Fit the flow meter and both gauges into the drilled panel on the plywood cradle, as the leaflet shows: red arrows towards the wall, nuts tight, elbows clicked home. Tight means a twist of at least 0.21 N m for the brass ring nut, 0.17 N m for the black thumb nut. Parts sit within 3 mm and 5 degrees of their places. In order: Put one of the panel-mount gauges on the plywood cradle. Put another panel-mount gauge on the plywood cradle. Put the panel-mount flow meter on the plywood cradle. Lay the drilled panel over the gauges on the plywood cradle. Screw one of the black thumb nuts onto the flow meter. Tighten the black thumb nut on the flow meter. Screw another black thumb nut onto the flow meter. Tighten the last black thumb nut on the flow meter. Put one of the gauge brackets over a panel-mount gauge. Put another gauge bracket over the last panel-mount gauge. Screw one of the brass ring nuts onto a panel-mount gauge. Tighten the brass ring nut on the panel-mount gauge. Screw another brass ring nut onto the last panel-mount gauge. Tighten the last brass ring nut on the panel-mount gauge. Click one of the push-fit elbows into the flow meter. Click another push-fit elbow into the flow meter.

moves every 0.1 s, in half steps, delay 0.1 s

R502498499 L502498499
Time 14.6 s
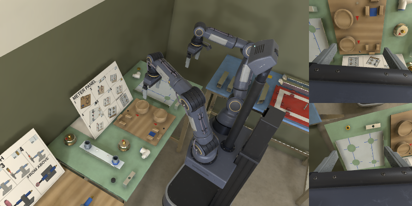C544 R582739597500600500440500420110e657696579 L519753535500600500440500420110e562697469

B503504502
R501500498 B509514508
B517527515
B524538521
B528546525
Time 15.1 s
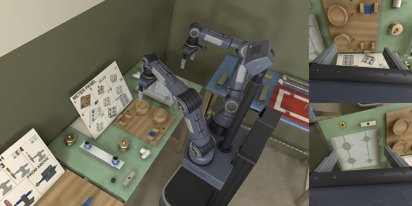C544 R567739590500600500443500418110e642696576 L507753526500600499443500418110e552697462

B530549528
B528547527
B524539522
B518528516
B510516509
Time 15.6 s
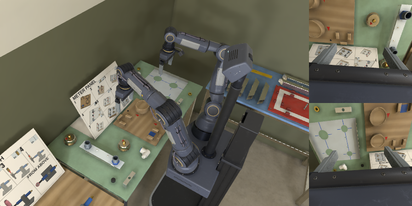C544 R535739573500600500451500413110e613696566 L481753504501600500451500413110e532697445

hold
hold
hold
hold
hold
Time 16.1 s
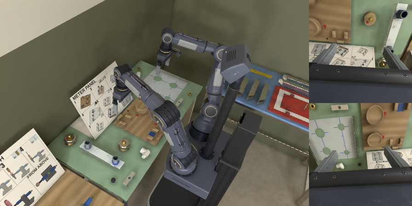C544 R534739573500600500451500413110e611696565 L480753504500600500451500413110e531697444

L501500498
hold
hold
hold
R522514504500488500500 L478510488
R542534508500472500500 L451522475501498502500
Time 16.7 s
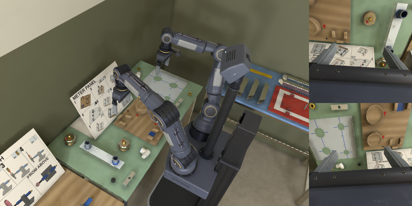C544 R535740573500600500452500412110e612696565 L480753503500600500451500413110e530698444

R558558511500458500500 L426534462502496506500
R562576512500450500500 L409542455502496508478
R560588511500446500500 L397550452505496509500
R547588509500448500500 L396552455505494509500
R533574505500458500500 L392556456504494511500
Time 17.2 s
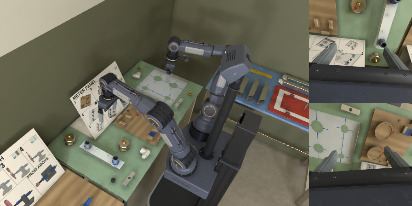C544 R548756576500600500487500401110e625696562 L460763494496600502453500412110e524701445

R518548503500472500500 L394556461504494511500
R509524501500486500500 L393562466506494513500
L396566475506494513500
L402572488505494511500
L406580500505494511500
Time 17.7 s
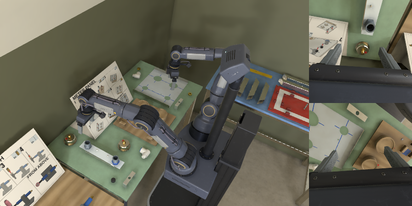C544 R552768577500600500510500400110e628696560 L428781485486599506459500409088e505714449

R502500499 L417584517505494509500
L432582531503496510500
L454566535502498508500
R504498499 L473546529
L491520517
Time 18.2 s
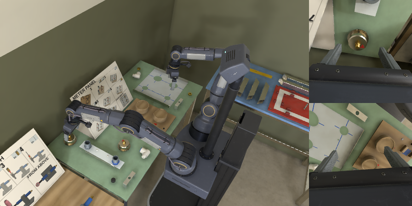C544 R552768577500600500510500400110e628696560 L410801490480598508462500407088e493729457

L500506508501498502500
hold
hold
hold
hold
L502496499
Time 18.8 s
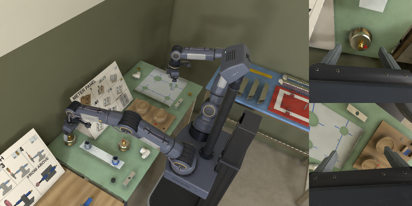C544 R552768577500600500510500400110e628696560 L410803492479597508463500407088e493730458

L502494499
hold
hold
hold
L498516501
L492536502
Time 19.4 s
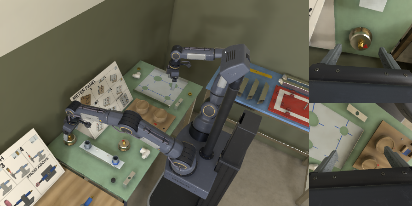C544 R552768577500600500510500400110e628696560 L409803492479597508463500407088e493730458

L489550504
L489552504
L490548503
L494538502
L498520501
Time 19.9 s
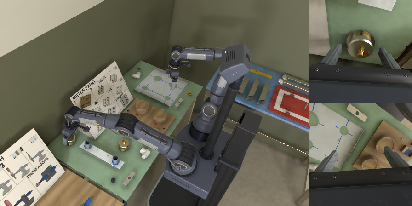C544 R552768577500600500510500400110e628696560 L406816493479597508463500407088e489738460

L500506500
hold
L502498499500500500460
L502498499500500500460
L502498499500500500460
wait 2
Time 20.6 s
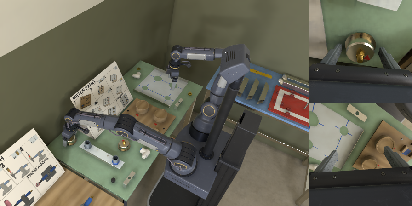C544 R552768577500600500510500400110e628696560 L406818493479597508463500407087e488739460

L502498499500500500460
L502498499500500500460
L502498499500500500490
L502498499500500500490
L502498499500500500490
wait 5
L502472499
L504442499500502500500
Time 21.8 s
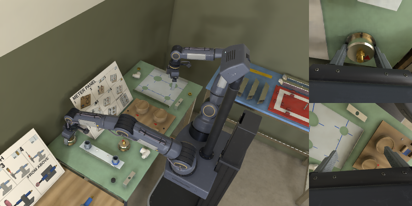C544 R552768577500600500510500400110e628696560 L406817493480598508463500407061e488739460

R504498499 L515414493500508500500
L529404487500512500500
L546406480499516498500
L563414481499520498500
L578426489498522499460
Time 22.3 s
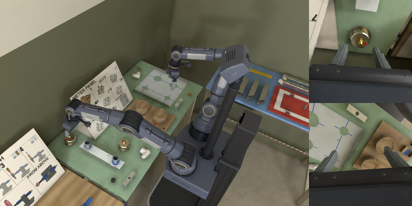C544 R552768577500600500510500400110e628696560 L415793489481598510452500412051e498722453

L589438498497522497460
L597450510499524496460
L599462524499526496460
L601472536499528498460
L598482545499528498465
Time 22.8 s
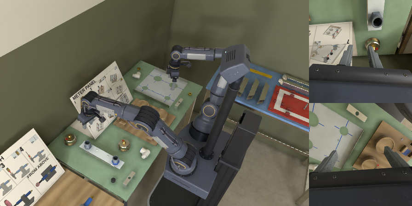C544 R552768577500600500510500400110e628696560 L439781493485598513433499425020e514707445

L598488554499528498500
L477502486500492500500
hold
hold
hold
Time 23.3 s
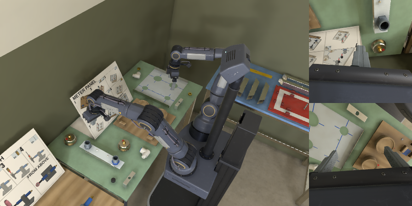C544 R552768577500600500510500400110e628696560 L441781494485598513432500427000e515706445

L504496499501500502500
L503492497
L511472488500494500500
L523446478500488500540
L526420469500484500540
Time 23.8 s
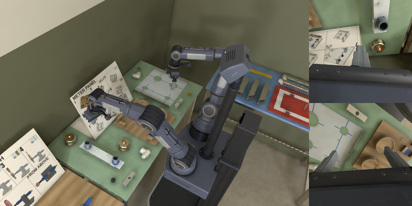C544 R552768577500600500510500400110e628696560 L444775492484598513435499424000e519704443

L519408465500484500540
L498418467500484500540
L478442475500486500540
L454468485500488500540
L435496493501488502540
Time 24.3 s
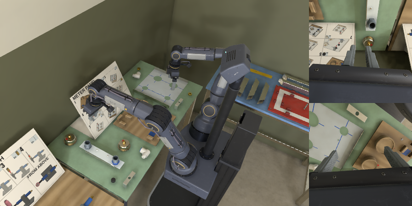C544 R552768577500600500510500400110e628696560 L441757485482598511446499416038e520703442

L417528502501484502540
L409552511501480502536
L410572519501480502500
L419582521501480502500
L431584521501480504500
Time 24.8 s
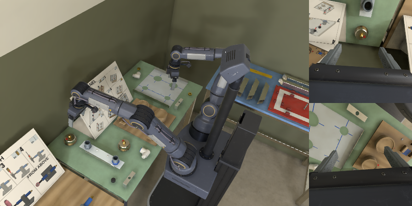C544 R552768577500600500510500400110e628696560 L418771488480598508461499408088e502717454

L445578519503484503500
L466568512503490503500
L483566507501494502500
L497576503
L500584500
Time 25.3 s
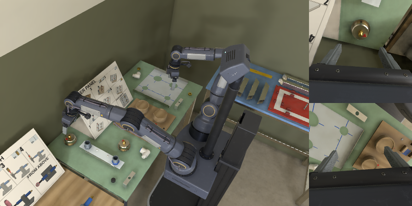C544 R552768577500600500510500400110e628696560 L410791492479597507469500405088e495727459

L501572498
L502548499
L502522501
hold
hold
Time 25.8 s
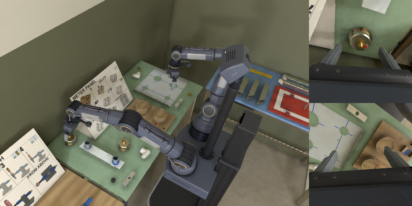C544 R552768577500600500510500400110e628696560 L410803492478597507469500405088e493729458

L498514501
L492534502
L490548503
L490550503
L492548502
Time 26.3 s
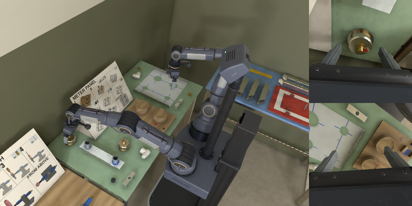C544 R552768577500600500510500400110e628696560 L408810492478597507469500405088e491733459

L492538502
L496518501
hold
L502498499
L502498499500500500460
L502498499500500500460
L502498499500500500460
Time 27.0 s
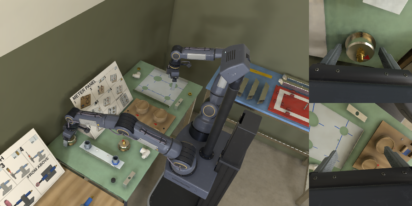C544 R552768577500600500510500400110e628696560 L406817493478597507469500405088e489738461

hold
L502498499500500500460
L504500499500500500460
L504500499501500502490
L502500499500500500490
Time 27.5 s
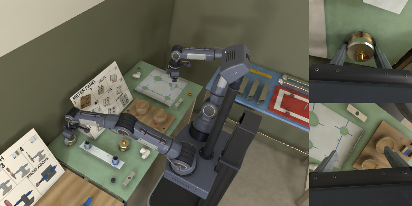C544 R552768577500600500510500400110e628696560 L406817493478597507469500405062e489738461

L502500499500500500490
hold
hold
hold
hold
L502470499
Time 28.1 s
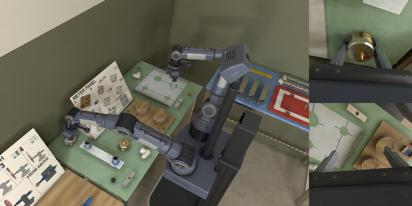C544 R552768577500600500510500400110e628696560 L406817493478597507469500405061e489738461

L504440499500502500500
L508406498500506500500
L516392497500512500500
L528384496499516498500
L540390494499520498500
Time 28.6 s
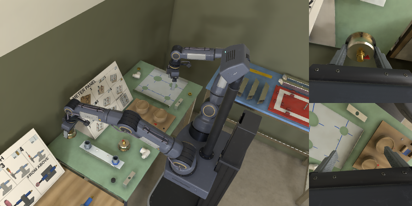C544 R552768577500600500510500400110e628696560 L409794492479598508462500408061e494728458

L553398494498522499500
L566406498498524499500
L583416504499528496500
L594432513499530496500
L600450526499530498500
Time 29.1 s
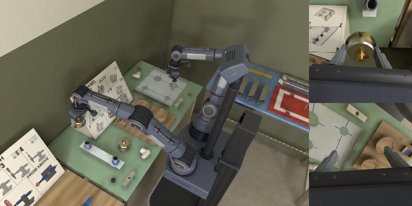C544 R552768577500600500510500400110e628696560 L425773492483598511443499418061e504715453

L605466537499532498500
L609482548499534498500
L605496556499532498500
L599506562499532498500
L596512569499534498500
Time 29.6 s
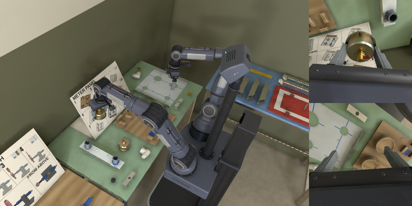C544 R552768577500600500510500400110e628696560 L452768504488598515422500438061e519703446

L589518571501534498500
L587524574502534499500
L584526575502532499500
L583528579502530499500
L580532582504530501500
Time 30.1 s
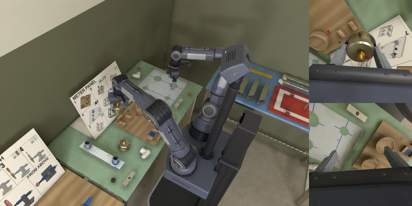C544 R552768577500600500510500400110e628696560 L477775526494598518406500467061e523701451

L577534581504530501500
L573534580502526501500e484514545
L571536581502524501500
L571540583502522501500
L571540581504520501500
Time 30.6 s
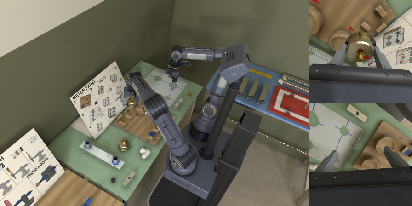C544 R552768577500600500510500400110e628696560 L495784546497598521401500489061e520704460

L566544578502516499500
L557546568502510499500
L542544548
L522536525
L509520508
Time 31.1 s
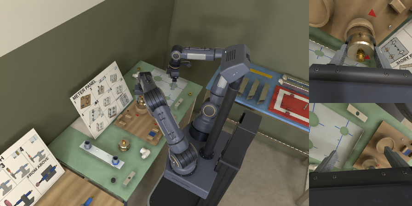C544 R553768577500600500510500400110e628696560 L510797564500597523400500499061e520710478

hold
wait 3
L501498496
hold
L499498496
hold
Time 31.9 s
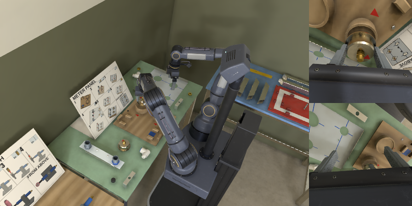C544 R553768577500600500510500400110e628696560 L510798564500597523400500499061e520710479

hold
hold
L501512498
L501524498500498500500
L501526496500496500500
L503518495
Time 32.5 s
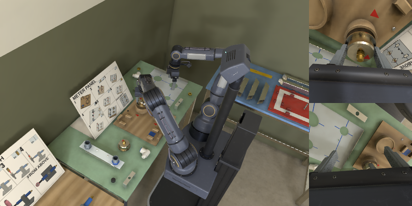C544 R552768577500600500510500400110e628696560 L509802564500597523400500497061e519711480

L501512498
L501508498
L501504498
hold
hold
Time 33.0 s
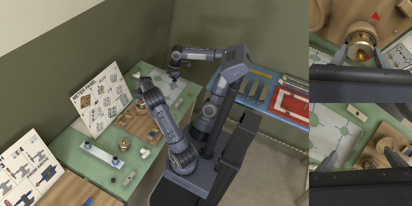C544 R553768577500600500510500400110e628696560 L510804564499597523400500497061e519711481

L501500496
L501498496
L501494496
L501492496
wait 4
L502502499
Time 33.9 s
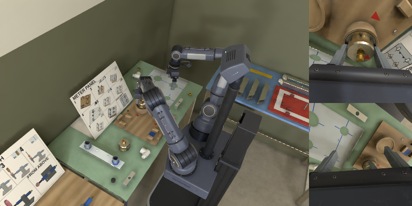C544 R552768577500600500510500400110e628696560 L510803563499597523400500497061e519711480

L501504498
L501504498
L501504498
L501506498
L501504496
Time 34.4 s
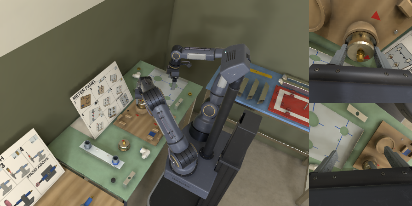C544 R553768577500600500510500400110e628696560 L510804564499597523400500497061e519711481

hold
L501502496
hold
L501504496
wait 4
L500504494
L498504494
L499504496
L499504498
hold
L501504498
hold
L503504497
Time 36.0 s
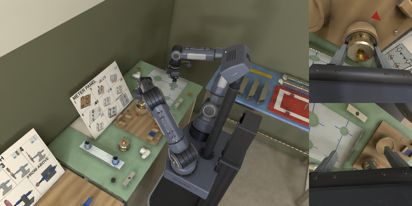C544 R552768577500600500510500400110e628696560 L510805564499597523400500497061e519712481

hold
L505504496
L505504494
L504504493
hold
L501504491
hold
L500506492
hold
L497504490498500501500
L496504493
L496506495
L496506495
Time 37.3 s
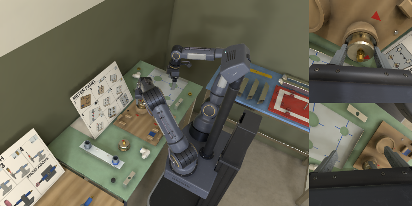C544 R553768577500600500510500400110e628696560 L510805564499597523400500497061e519712481

L494504495
L496504499
L498504499
L500504500
hold
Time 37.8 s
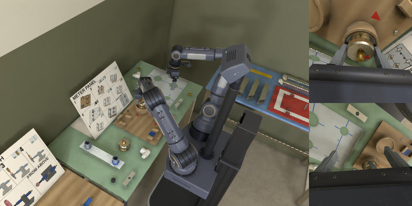C544 R552768577500600500510500400110e628696560 L510805564499597523400500497061e519712481

L502504501
L504504501
L506504500
L508504500
L510504497
L509504495
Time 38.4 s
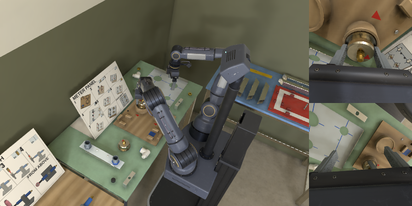C544 R552768577500600500510500400110e628696560 L510805564499597523400500496061e519712481

L511504495
hold
L512504492
L512504490
L509504489
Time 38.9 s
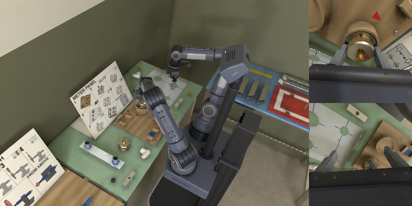C544 R552768577500600500510500400110e628696560 L510805564498597524400499496061e520711481

L508504491497500497500
L505506494497498497500
L503504497498498499500
L501504498
L500504500
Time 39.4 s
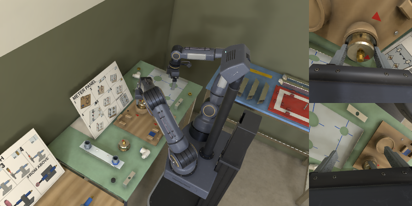C544 R553768577500600500510500400110e628696560 L510805564499597523400500495061e520711481

L498504501500500500500
L498504501500502500500
hold
L499504498500502500500
hold
L499504496
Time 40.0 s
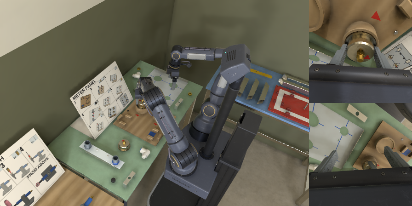C544 R553768577500600500510500400110e628696560 L510805564499597523400500496061e519712481

hold
L496504495
L494504495
L493504496
L491504497
L489504497
L487504498
L489504497
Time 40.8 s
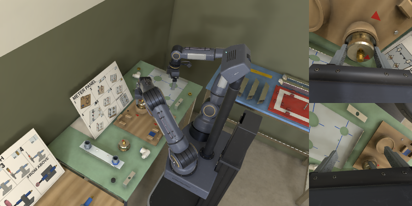C544 R553768577500600500510500400110e628696560 L509805564500597523400501496061e518712481

L493504498
L497504497500498500500
L499502496
L501500496
L503496495500500500500
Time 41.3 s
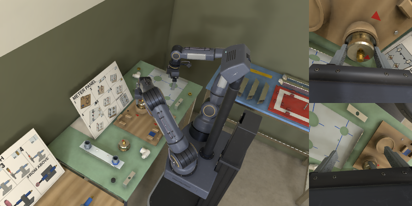C544 R552768577500600500510500400110e628696560 L509805564500597523400501496061e519712481

L505496496500502500500
L505500496500504500500
L503502497
L503504497
hold
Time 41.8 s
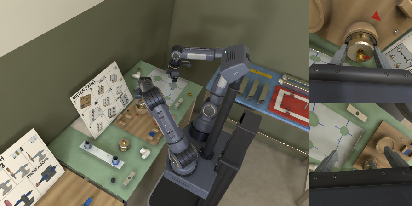C544 R552768577500600500510500400110e628696560 L510805564500597523400500498061e519712481

L502506499
L503504497
L503504497499500498500
L503504497499498498500
hold
L501504498
hold
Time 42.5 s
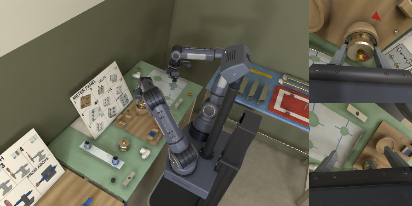C544 R553768577500600500510500400110e628696560 L510805564499597523400500497061e519712481

L502504499
L501504502
hold
L501504504
L501504504
L504504505
L504502507
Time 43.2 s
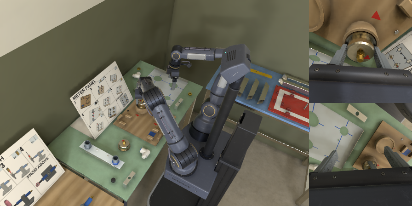C544 R553768577500600500510500400110e628696560 L510805564499597523400500497061e519712482

L505502509
L507504510
L506502506
L506502505
L506502500502502499500
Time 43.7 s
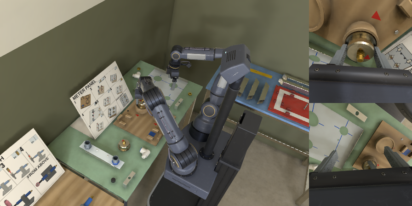C544 R552768577500600500510500400110e628696560 L510805564499598522400500497061e519712482

hold
L506502498500502500500
L506500500
L507498502
L509496501
hold
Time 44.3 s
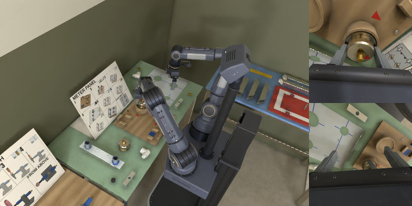C544 R552768577500600500510500400110e628696560 L510805564499598522400500497061e519712482

L509498503
L509500503
L509504503
L511504503
L515504502
hold
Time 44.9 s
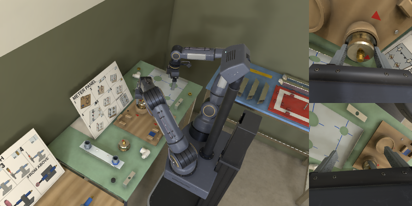C544 R552768577500600500510500400110e628696560 L510805564499597522400499497061e520712482

hold
L511504501499500498500
L508502500
L504502499499500498500
L502504499
L499504498
L499502498500498500500
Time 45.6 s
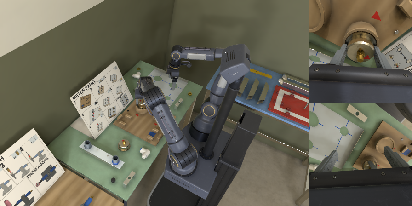C544 R553768577500600500510500400110e628696560 L510805564499597522400500497061e519712482

L497502497
L497504497
L499504496
L501504498
L503504495
L505504494
L506504492
